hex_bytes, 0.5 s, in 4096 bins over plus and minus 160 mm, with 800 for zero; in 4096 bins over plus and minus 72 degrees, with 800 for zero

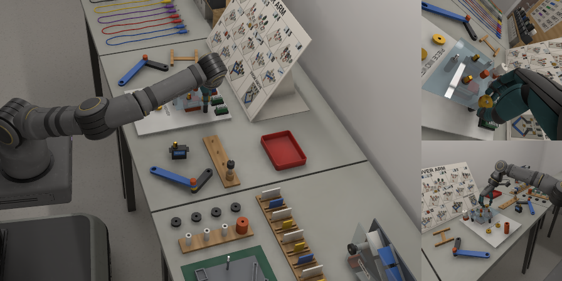R 26 1069 1248, 0 100 0, 2 0 100, 25, tips 13 19 105, 18 57 105, 3 57 105. Camera 1134, 3 71 71, 100 -4 0

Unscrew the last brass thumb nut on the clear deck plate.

8028047D58008008008B17FF7E38007F4823800800832801
